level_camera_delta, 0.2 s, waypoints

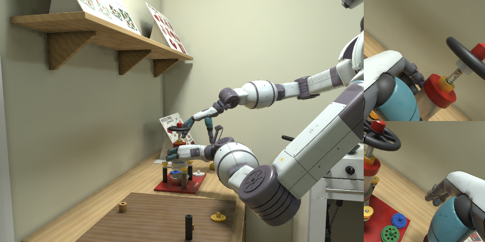R 78 262 1480, -17 98 3, -97 -17 15, 119, tips 21 -14 152, 30 130 154, 6 130 154. L -11 310 1316, -34 34 88, 93 0 36, 68, tips 21 -14 153, 30 -102 155, 5 -102 155. Base. Camera 457, 0 12 99, 100 1 0

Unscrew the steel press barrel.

R500499500t500500500i500500500m500500500 L498500499500519500501t500500500i500501500m500499499 B500500500
